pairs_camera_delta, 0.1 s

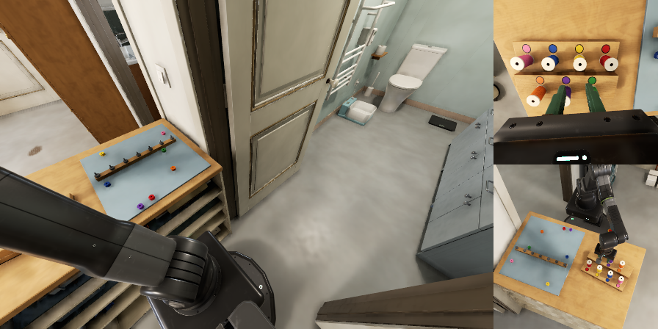R -719 122 467, -1 67 74, 74 -49 46, 34. Base. Head -45 48. Camera 576, 0 -67 -74

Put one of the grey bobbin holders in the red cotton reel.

position x=+24 y=-31 z=+30 rotation rx=+0.2 ry=+0.1 rz=-0.1 | base forward=+0 left=+0 turn_left=+0.0
